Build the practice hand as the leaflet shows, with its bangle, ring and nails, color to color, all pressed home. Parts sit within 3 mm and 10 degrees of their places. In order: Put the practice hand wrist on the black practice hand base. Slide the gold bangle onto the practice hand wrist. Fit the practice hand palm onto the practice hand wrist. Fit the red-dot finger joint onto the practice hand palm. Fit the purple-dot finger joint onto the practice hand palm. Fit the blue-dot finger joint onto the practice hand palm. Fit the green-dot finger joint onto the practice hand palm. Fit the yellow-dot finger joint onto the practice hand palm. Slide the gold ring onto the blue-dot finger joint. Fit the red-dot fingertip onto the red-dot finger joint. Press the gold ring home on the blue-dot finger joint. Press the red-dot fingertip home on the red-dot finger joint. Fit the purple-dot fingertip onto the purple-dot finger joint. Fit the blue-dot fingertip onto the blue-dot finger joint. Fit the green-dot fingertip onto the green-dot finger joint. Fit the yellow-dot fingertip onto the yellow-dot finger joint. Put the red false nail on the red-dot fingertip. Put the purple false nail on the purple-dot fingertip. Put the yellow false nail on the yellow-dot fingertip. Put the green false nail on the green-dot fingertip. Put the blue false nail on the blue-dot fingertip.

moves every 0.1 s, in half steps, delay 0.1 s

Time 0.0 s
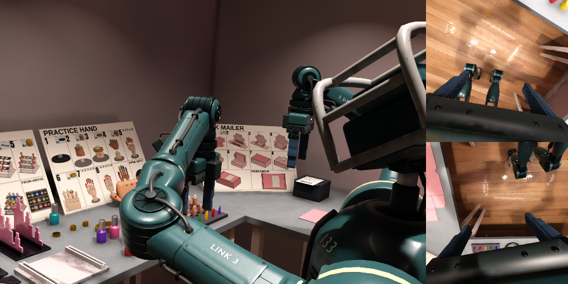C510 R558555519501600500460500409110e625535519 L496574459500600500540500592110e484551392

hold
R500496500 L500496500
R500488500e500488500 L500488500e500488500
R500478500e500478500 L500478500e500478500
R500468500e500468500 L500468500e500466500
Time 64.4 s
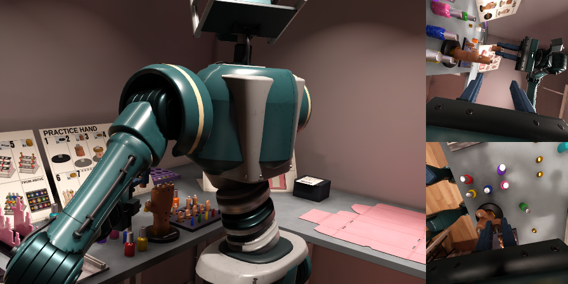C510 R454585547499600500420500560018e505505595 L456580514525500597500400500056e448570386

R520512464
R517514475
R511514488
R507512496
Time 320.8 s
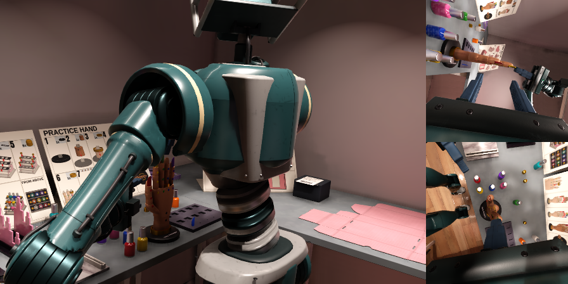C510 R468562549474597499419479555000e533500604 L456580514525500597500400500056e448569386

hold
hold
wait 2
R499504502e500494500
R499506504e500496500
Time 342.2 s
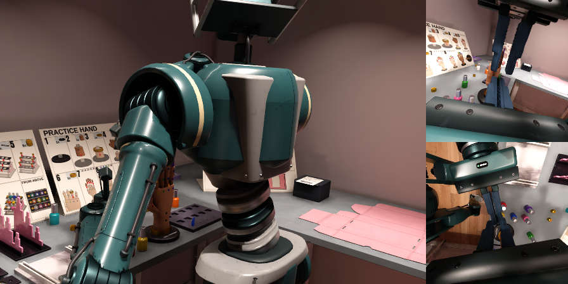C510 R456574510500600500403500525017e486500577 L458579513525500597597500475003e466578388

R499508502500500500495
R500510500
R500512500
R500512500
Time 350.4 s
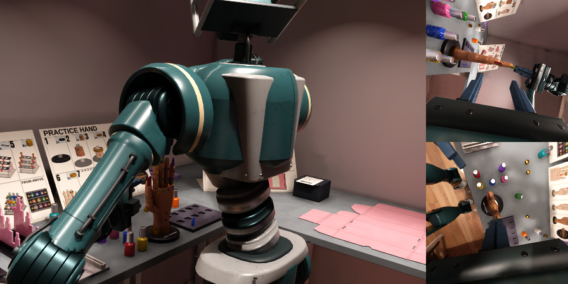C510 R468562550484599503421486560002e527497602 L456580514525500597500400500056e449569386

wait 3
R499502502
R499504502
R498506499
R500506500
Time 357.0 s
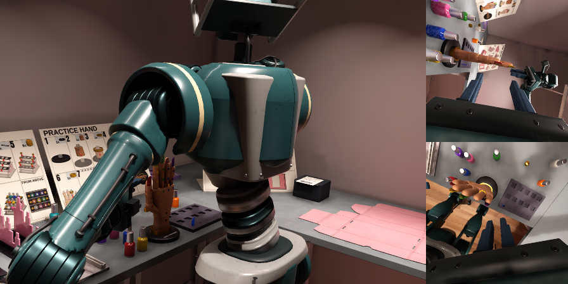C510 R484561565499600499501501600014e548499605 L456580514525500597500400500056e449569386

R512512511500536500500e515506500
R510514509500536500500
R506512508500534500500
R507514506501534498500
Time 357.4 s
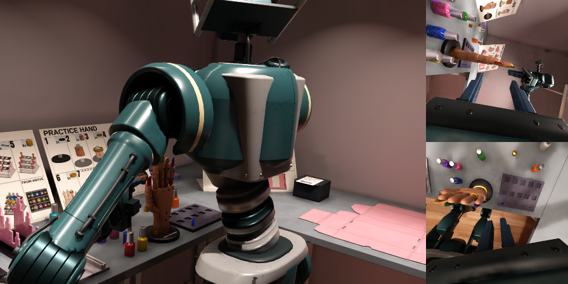C510 R486563567499600500527501596014e551500605 L456580514525500597500400500056e449569386

R507516506501536498500
R507516506500534500500
R506514508500534500500
R506514508500534500500
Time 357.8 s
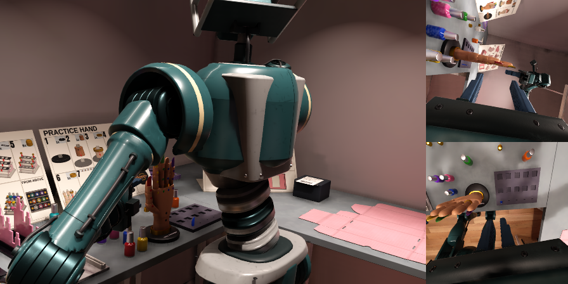C510 R488566569499600500550501586014e553502605 L456580514525500597500400500056e449569386

R505514505500536500500
R503512503500536500500
R505512503500536500500
R507512504500534500500e509500498
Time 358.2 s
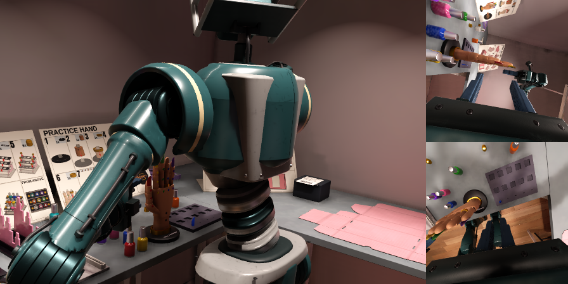C510 R489569570499600500572501570014e554503605 L456580514525500597500400500056e449569386

R507514506500534500500e508500500
R505516505500534500500e506504500
R505520505500536500500
R503520503500534500500
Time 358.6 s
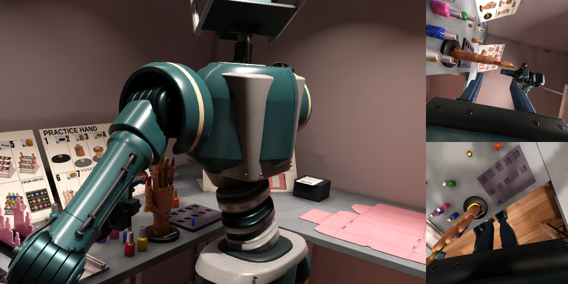C510 R491573571499600500587501549014e556504605 L456580514525500597500400500056e448570386

R504520501500534500500
R504524499500534500500
R502524499500536500500
R502524501500536500500
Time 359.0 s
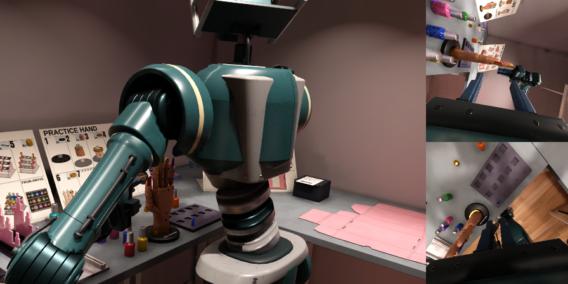C510 R491577571499600500597501525014e556506606 L456580514525500597500400500056e448570386

R501522502500534500500
R503522503500534500500
R504522501500536500500e498502501
R504520501500536500500
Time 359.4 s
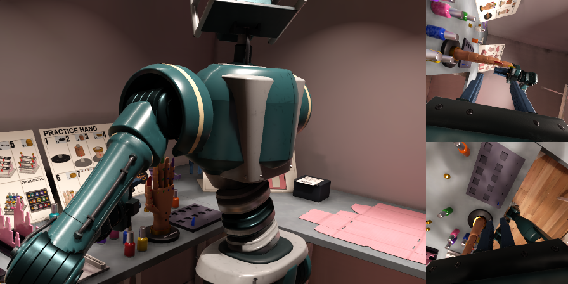C510 R492582571499600500600501499014e555508606 L456580514525500597500400500056e448569386

R502520501500534500500
R502526501500534500500
R502532501500534500500
R502540501500536500500
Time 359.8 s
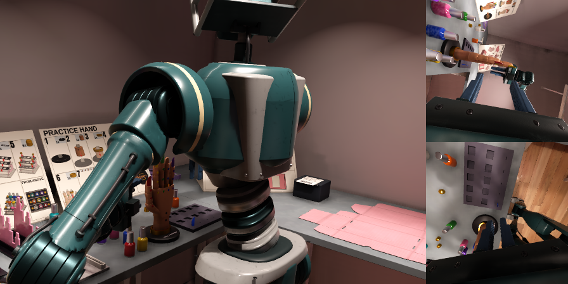C510 R492587571500600500596500473014e554510606 L456580514525500597500400500056e449569386

R500550500500534500500
R499560498500532500500
R499562496500528500500e482536504
R502562494500522500500e485540502
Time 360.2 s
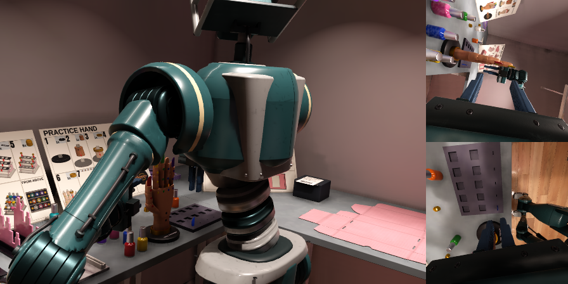C510 R492597571500600500588500452014e552514607 L456580514525500597500400500056e449569386

R501556496500514500500e489538501 Le496502499
R500550500500508500500e494536500
R498542501e494528498 Le500498500
R499534502
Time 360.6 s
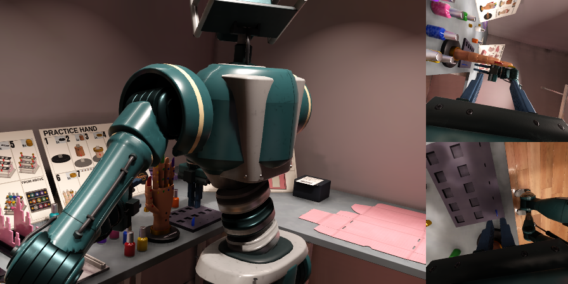C510 R492609570500600500581500442014e549522607 L456580514525500597500400500056e448570386

R499524502
R502516501
R500506500
R500502500
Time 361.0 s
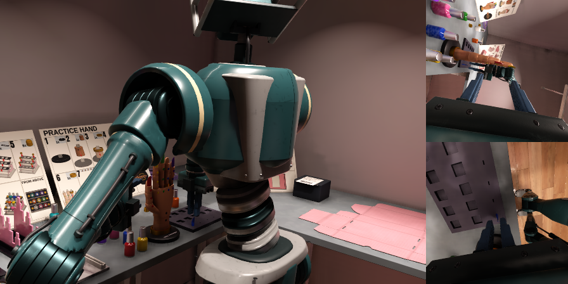C510 R492615570500600500581500442014e548525607 L456580514525500597500400500056e448569386

hold
hold
R500502500500500500503
R502504501
R501508502500500500496
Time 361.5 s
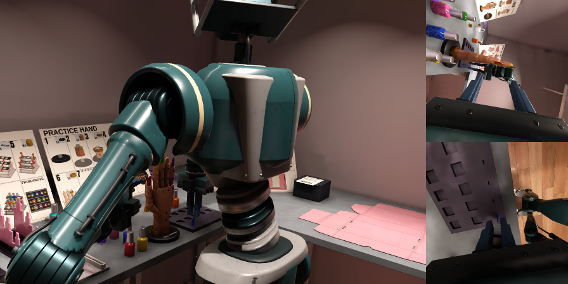C510 R492616570500600500581500442017e548525607 L456580514525500597500400500056e448569386

R499510502e502512499
R500512500e505518497
R502510501e507514498
R500508500
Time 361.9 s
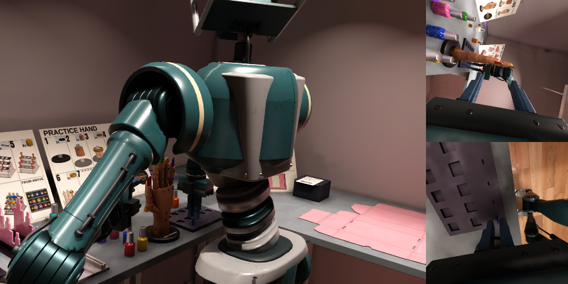C510 R493618570500600500581500442012e549528607 L456580514525500597500400500056e449569386

R498506499
hold
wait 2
R500502500
hold
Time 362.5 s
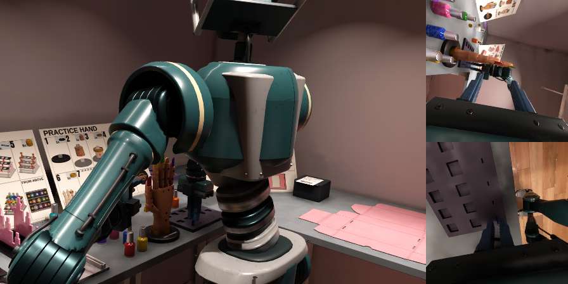C510 R492619570500600500581500442012e548529607 L456580514525500597500400500056e449569386

R501502498
R501502498
hold
R500502500
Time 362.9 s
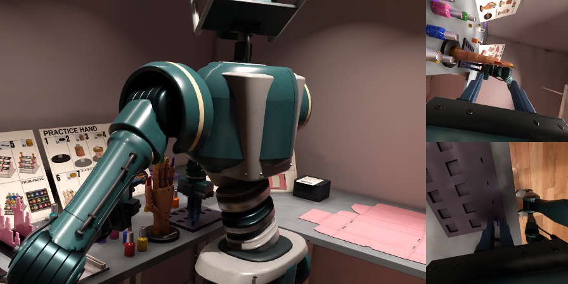C510 R492619570500600500581500442012e548529607 L456580514525500597500400500056e449569386

hold
hold
R500500500500500500497
hold
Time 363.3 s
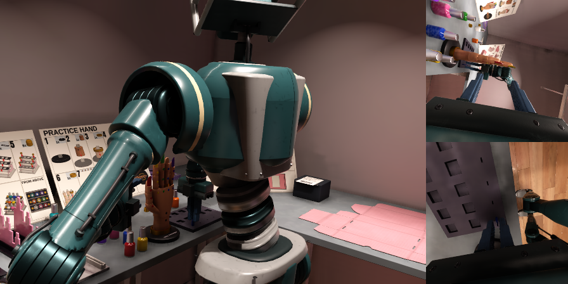C510 R492619570500600500581500442010e548529607 L456580514525500597500400500056e449569386

R500500500500500500497
hold
hold
hold
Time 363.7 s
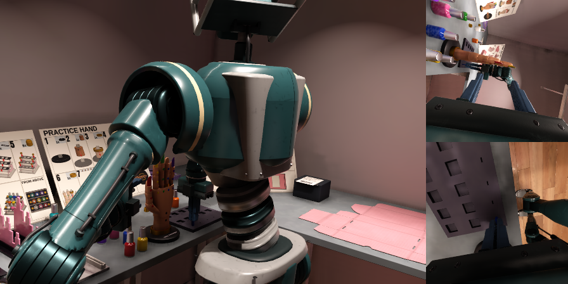C510 R492619570500600500581500442003e548529607 L456580514525500597500400500056e449569386

R502500501500500500497
hold
hold
R500500500500500500505
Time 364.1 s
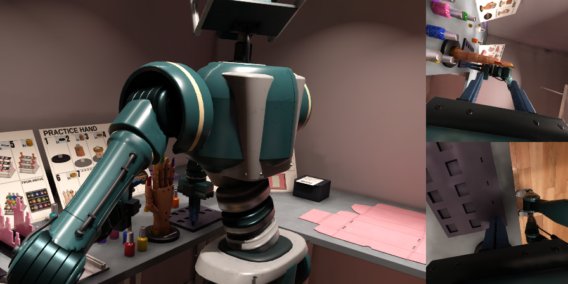C510 R492619570500600500581500442002e548529607 L456580514525500597500400500056e449569386

hold
hold
R500498500
R499494502
R499488502500500500505
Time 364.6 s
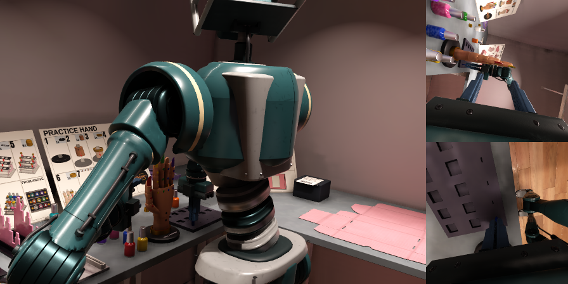C510 R492619570500600500581500442003e548529607 L456580514525500597500400500056e449569386

R499486502
R500486500
R498490499
R498492499
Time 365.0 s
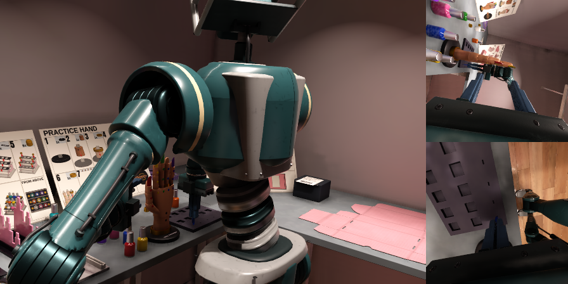C510 R492616570500600500581500442002e549528607 L456580514525500597500400500056e449569386

hold
hold
hold
R502492499
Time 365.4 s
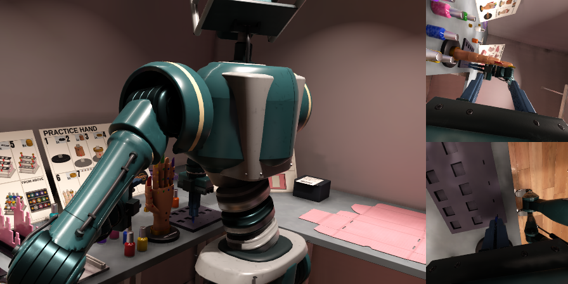C510 R492615570500600500581500442002e549528607 L456580514525500597500400500056e449569386

R502480499
R500464500
R500452500
R500434500
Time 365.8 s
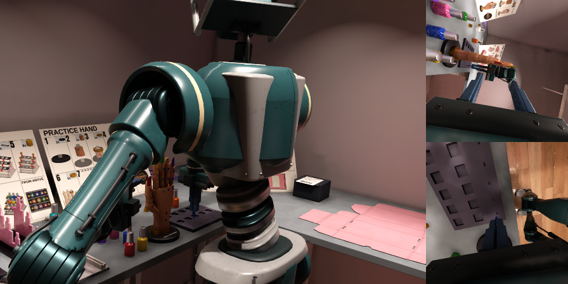C510 R492608570500600500581500442002e552525607 L456580514525500597500400500056e449569386

R500422500500500500500
R498416499502500501500e516464500 Le500502500
R494412498501502502500e511462499 Le500504500
R492410498501502502500
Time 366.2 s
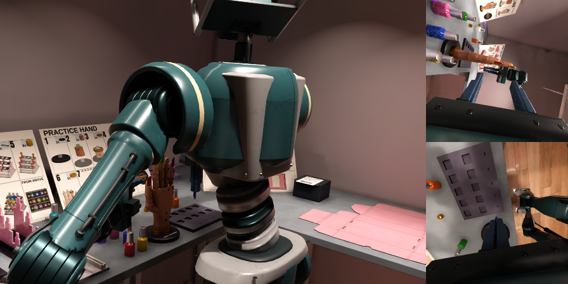C510 R492593570499600501581502442002e555520607 L456580514525500597500400500056e449569386

R492408498501502502500
R489408493501502502500
R483412487
R471416476502500501500
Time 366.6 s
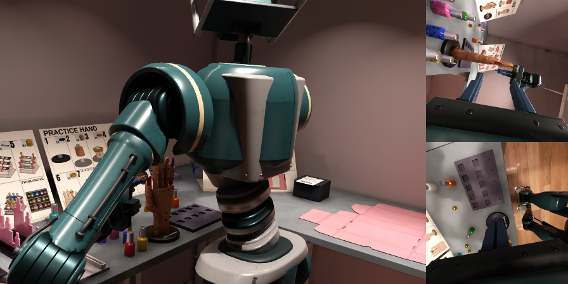C510 R490573569496600502580504440002e557513606 L456580514525500597500400500056e449570386

R464422466e443452497
R458436456
R454456453
R456476455
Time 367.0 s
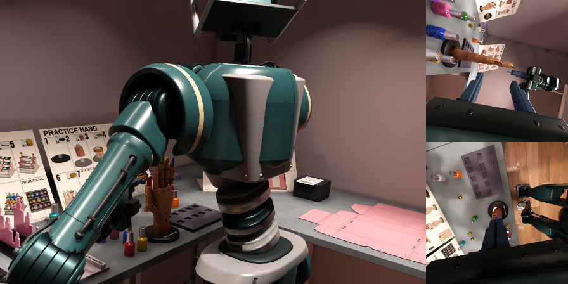C510 R481557560497600503580505441002e541502605 L456580514525500597500400500056e449570386

R459492460
R467506469e454478488
R476512479e471464486
R486510490e486472490
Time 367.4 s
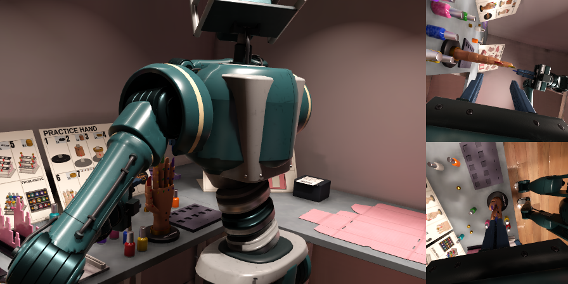C510 R474557553497600503580504441002e531497603 L456580514525500597500400500056e449569386

R492508498
hold
hold
hold
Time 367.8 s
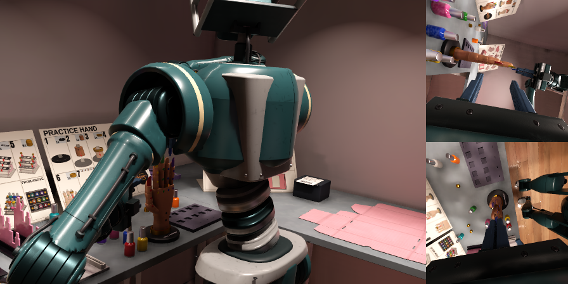C510 R473558553496600503580505441002e530495602 L456580514525500597500400500056e449569386

R500502500
R498504499
R498506501
R496508501
R496510501
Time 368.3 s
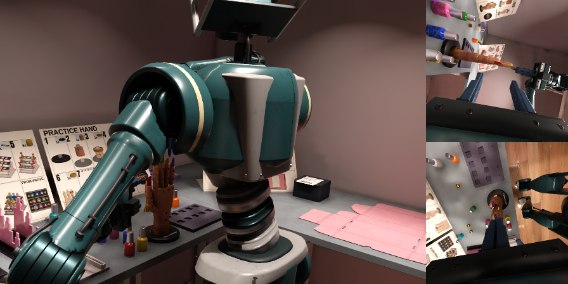C510 R472559553497600503580504441002e529496602 L456580514525500597500400500056e449569386

R498512501
R499512502e500498500
R500512500e501492498
R500508500e501492498
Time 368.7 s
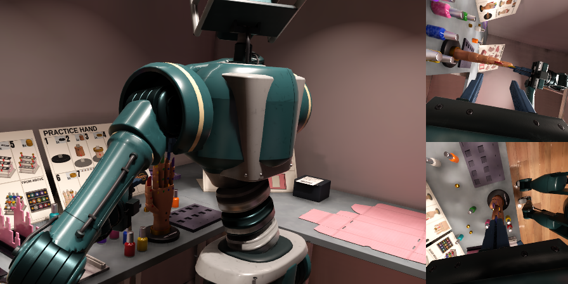C510 R472562553497600503580504441002e529496602 L456580514525500597500400500056e449569386

R500504500e501496498
R500502500
hold
hold
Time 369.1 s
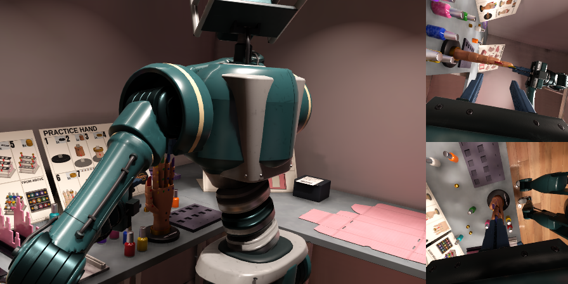C510 R472563553496600503580505441002e529495602 L456580514525500597500400500056e449570386

hold
R498502499
R496504499
R496504501
R496502501
hold
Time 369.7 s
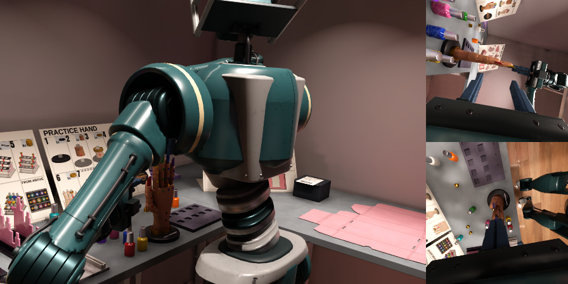C510 R471563553497600503580505441002e528496602 L456580514525500597500400500056e449570386

hold
hold
R500502500
R499502502
hold
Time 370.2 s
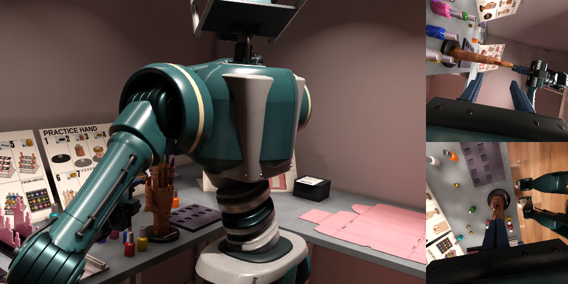C510 R471564553497600503580505441002e528496602 L456580514525500597500400500056e449570386

R500500500
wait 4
R500502500
R499504502
R499506502
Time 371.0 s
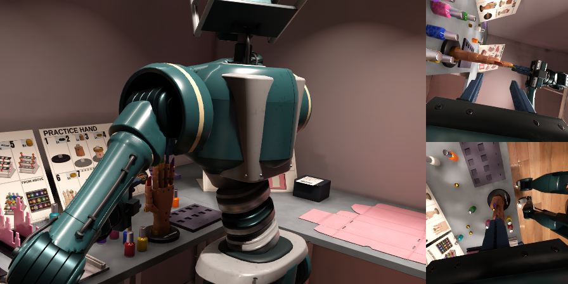C510 R471564553497600503580505441002e528496602 L456580514525500597500400500056e449570386

hold
R498506499
hold
R499508502
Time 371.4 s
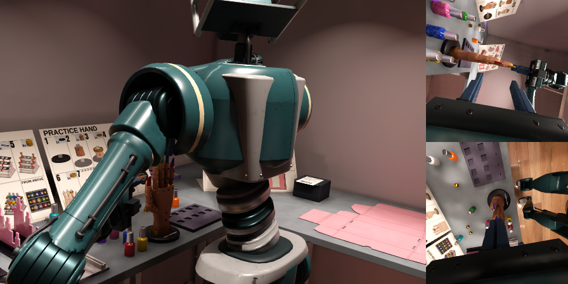C510 R471564553497600503580505441002e528496602 L456580514525500597500400500056e449570386

hold
hold
hold
R500506500e501494498
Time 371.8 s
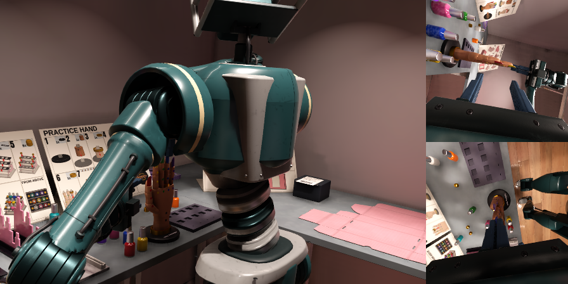C510 R471565554497600503580505441002e528496602 L456580514525500597500400500056e449570386

R500508500e501490498
R502512501e499492498
R502514501e499492498
R502512501e499492498
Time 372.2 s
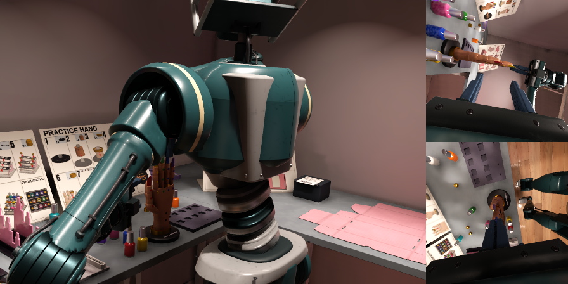C510 R471565554496600503580505441002e528494601 L456580514525500597500400499056e449569386

R500514500e499494498
hold
R502514501
R502512501
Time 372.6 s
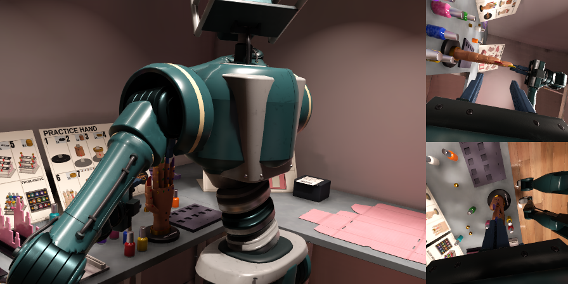C510 R471566553496600503580505441002e528493601 L456580514525500597500400500056e449570386

hold
R502508501
R502506501
R502504501
R502502501
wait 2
R500502500
R499500502
hold
R500498500
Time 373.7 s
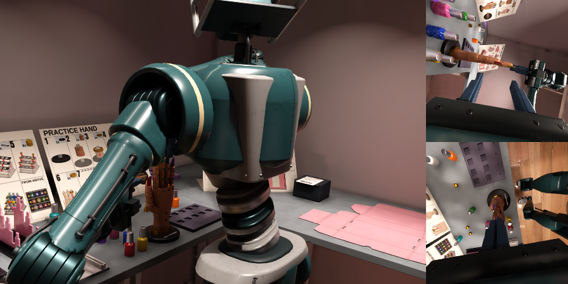C510 R471565553496600503580505441002e528493601 L456580514525500597500400500056e449570386

hold
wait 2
R500498500500500500515
R500498500500500500512
hold
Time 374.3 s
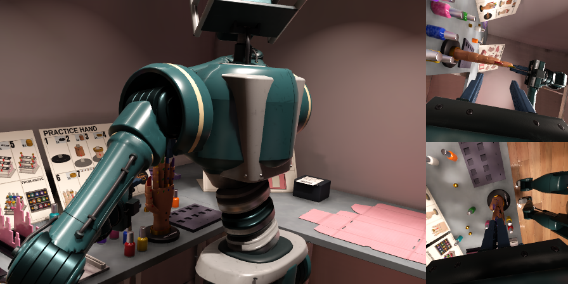C510 R471565553497600503580505441008e528493601 L456580514525500597500400500056e449570386

hold
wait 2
R502496501
R501490502
R501480502
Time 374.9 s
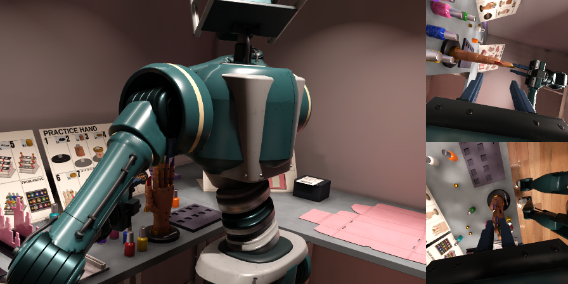C510 R471564554497600503580505441014e528492601 L456580514525500597500400500056e449570386

R503474503500500500540
R512468511500500500540
R520468520500500500540
R532476529500500500540
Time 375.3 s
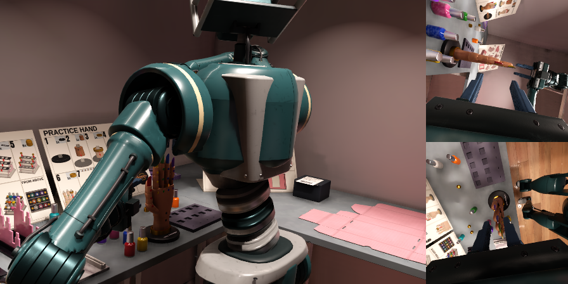C510 R474558556496600503580505441036e534491601 L456580514525500597500400500056e449570386

R542484536500500500540
R551494540500500500535
R557502544501500498500e580522509
R557510550499500498500e581528505
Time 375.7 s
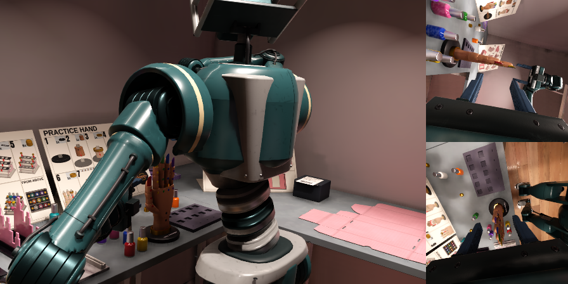C510 R483556563496600503580505441067e545493603 L456580514525500597500400500056e449570386

R555516552499498498500
R555520552499498496500
R552520547499498496500
R543516540
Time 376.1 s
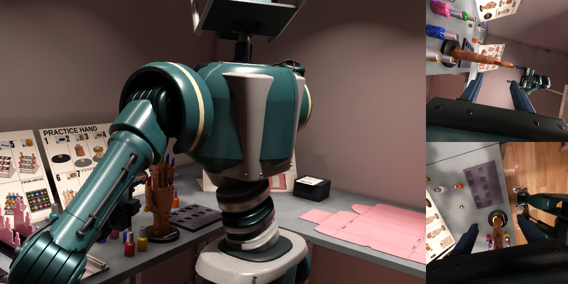C510 R496560575498600501581502442080e566503603 L456580514525500597500400500056e449569386

R536514536499500498500
R526512527
R514508518501500498500
R506502508
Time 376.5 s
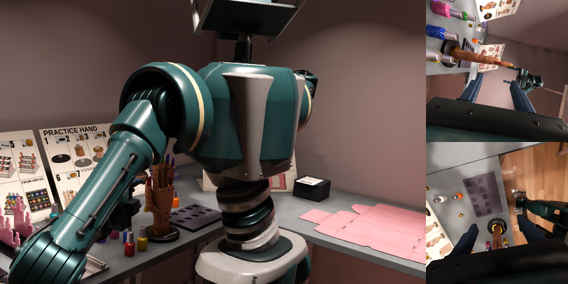C510 R502562581499600500581501442080e574509601 L456580514525500597500400500056e449569386

hold
R500500500
hold
hold
